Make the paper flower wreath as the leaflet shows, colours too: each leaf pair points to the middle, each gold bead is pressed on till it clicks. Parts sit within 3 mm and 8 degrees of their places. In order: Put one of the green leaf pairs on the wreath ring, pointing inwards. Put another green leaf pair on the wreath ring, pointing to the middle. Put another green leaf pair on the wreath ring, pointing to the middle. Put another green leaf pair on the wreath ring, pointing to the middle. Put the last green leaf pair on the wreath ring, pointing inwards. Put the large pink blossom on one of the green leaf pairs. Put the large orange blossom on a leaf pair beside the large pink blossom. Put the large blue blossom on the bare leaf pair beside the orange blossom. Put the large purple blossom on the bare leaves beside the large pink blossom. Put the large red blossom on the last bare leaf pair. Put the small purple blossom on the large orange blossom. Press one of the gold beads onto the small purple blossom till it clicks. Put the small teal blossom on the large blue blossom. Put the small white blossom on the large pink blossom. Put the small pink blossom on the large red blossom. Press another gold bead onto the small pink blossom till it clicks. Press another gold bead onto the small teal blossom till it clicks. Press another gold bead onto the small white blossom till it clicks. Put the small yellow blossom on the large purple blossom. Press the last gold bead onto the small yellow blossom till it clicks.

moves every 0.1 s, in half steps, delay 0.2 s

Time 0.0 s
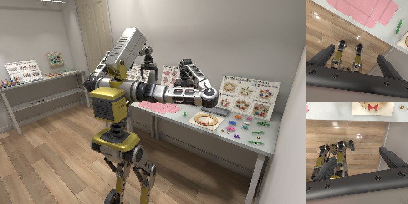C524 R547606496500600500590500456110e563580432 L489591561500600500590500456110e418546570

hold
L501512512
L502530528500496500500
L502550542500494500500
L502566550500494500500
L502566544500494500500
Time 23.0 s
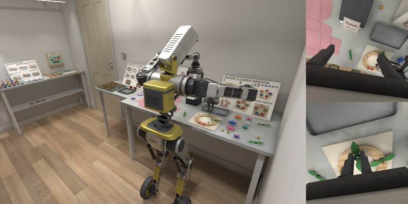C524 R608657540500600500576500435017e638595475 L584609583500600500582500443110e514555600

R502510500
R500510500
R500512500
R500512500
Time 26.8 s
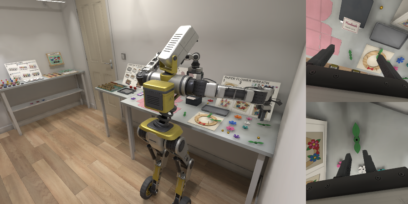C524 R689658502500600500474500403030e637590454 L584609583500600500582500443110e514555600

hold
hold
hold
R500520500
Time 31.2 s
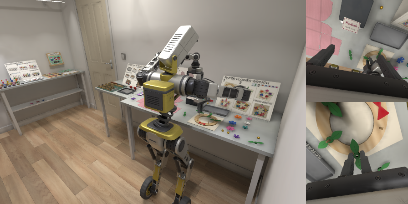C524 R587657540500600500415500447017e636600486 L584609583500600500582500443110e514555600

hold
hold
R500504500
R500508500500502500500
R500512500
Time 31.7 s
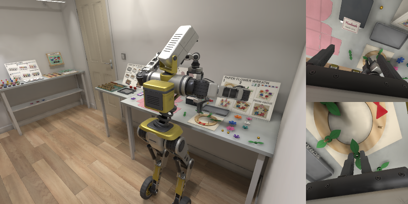C524 R587658540500600500415500447017e635601487 L584609583500600500582500443110e514555600

R500512500
R500510500
R500510500
R500510500
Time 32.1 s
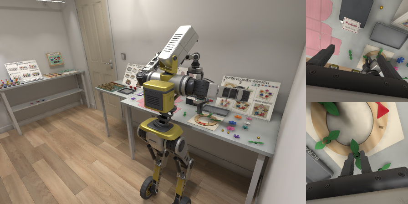C524 R587660540500600500415500448017e635602487 L584609583500600500582500443110e514555600

R500510500
R500510500
R500512500
R500512500
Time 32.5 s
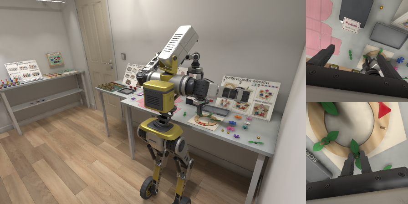C524 R587662540500600500415500448017e635603487 L584609583500600500582500443110e514555600

R500510500
R500510500
R500510500500500500515
R500506500500500500513
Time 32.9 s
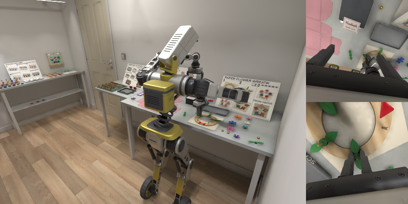C524 R587665540500600500415500448017e635604487 L584609583500600500582500443110e514555600

hold
hold
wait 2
R500468500
R500436500
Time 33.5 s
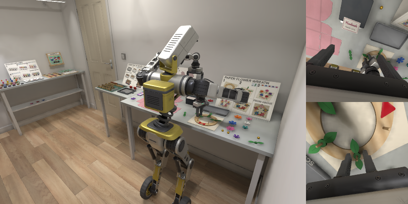C524 R587666540500600500415500448030e634605487 L584609583500600500582500443110e514555600

R500430500
R500444500 L496502500500500500460
R502468500 L481506508500502500460
L461510519500506500465
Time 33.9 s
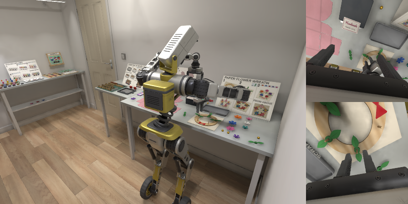C524 R587655540500600500415500448030e636600487 L584609583500600500582500443110e514555600

L438518529500508500500
L421522537500510500500
L413524541500512500500e414510533
L411526544500512500500
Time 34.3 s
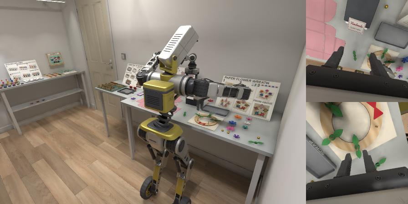C524 R587651540500600500415500448030e636598487 L576611587500600500580500440066e506556605

L409526542500510502500
L407526542500510502500
L407528542500510502500
L407528542500510502500e404522502
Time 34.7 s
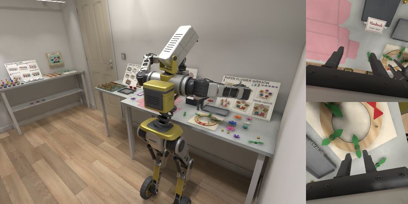C524 R587651540500600500415500448030e636598487 L557617596500600500575500433066e486560611

L409528542500512500500e405522494
L411528544500512500500e405526488
L409528544500510502500
L409528542500510502500
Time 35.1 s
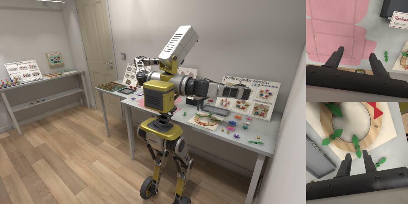C524 R587651540500600500415500448030e636598487 L536623605501600500569500427066e464565612

L409530542500512500500
L409530542500512500500
L409530542500510502500
L409530544500510502500
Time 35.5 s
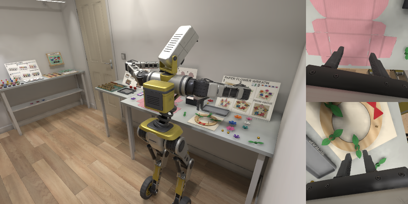C524 R587651540500600500415500448030e636598487 L516629615501600500562500422066e444573607

L409530544500510500500
L411532542500510500500
L411534542500512502500
L411534542502512502500
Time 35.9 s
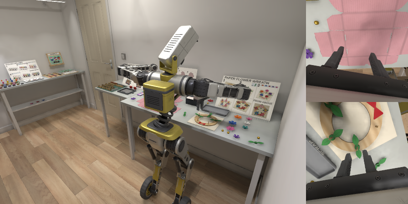C524 R587651540500600500415500448030e636598487 L496636624501600500556499417066e429579597

L411534542502510500500
L411534542500510500500
L411536542500512502500
L413538541500512502500
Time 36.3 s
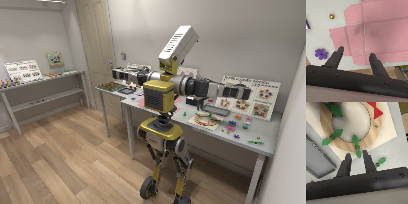C524 R587651540500600500415500448030e636598487 L477643633501600500549500413066e420583588

L413538541500510500500e491510483
Re502494500 L415540539502510500500
L423540537502512500500
L432536532500512500500
